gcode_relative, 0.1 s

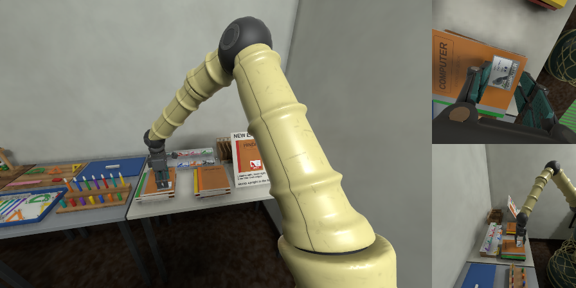R 763 -99 93, 0 1 -100, -95 30 1, 54. Base. Head -29 28. Camera 129 -44 607, 77 -43 -47, -48 -88 0

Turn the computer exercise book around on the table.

G91 G1 X8.9 Y-2.1 Z-1.7 A0.0 B0.0 C0.0 S88.1
